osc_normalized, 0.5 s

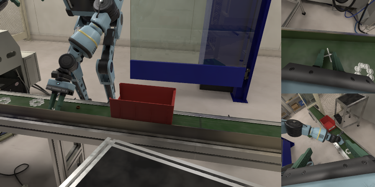R 450 -87 826, 23 77 -60, 92 -37 -12, 110. L 644 69 416, 60 -11 -79, -18 -98 0, 25. Camera 1401 580 912, -88 -16 -44, -19 98 2

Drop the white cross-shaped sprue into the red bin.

[0.000, 0.000, 0.000, 0.000, 0.000, 0.000, -1.00, -0.002, -0.001, -0.001, -0.002, 0.010, -0.006, 1.00]
